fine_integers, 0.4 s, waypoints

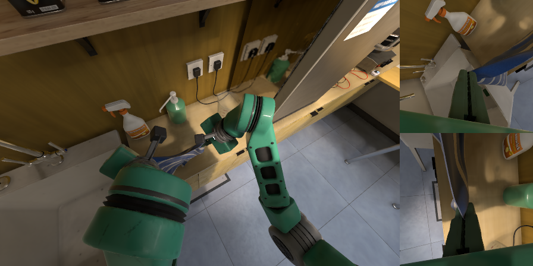R 434 -129 233, 31 36 -88, 91 14 38, 2. L 431 66 345, 63 20 -75, -64 -42 -64, 2. Base. Camera 257 -31 684, 43 -23 -88, -47 -88 0
43356,-12950,23287,18960,23659,7683,181,43144,6608,34454,-21918,12743,-6457,155,0,0,0

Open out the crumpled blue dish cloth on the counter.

39160,-17138,29095,18018,18891,7366,80,39073,6700,31768,-18665,16600,-7109,27,-2,0,0
